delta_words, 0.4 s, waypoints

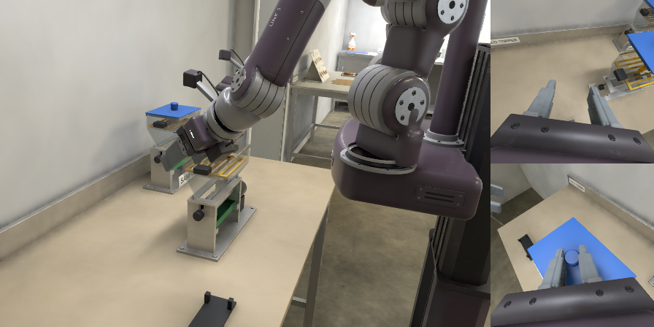R -67 252 1007, -58 65 -50, -65 0 76, 25. L -98 258 729, -55 67 50, 68 1 73, 56. Base. Camera 570, 2 34 94, 100 -6 0

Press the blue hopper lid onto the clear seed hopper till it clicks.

R right 24 down 24 near 1 ccw 1 close 25 L right 0 tipaway 0 B500500500
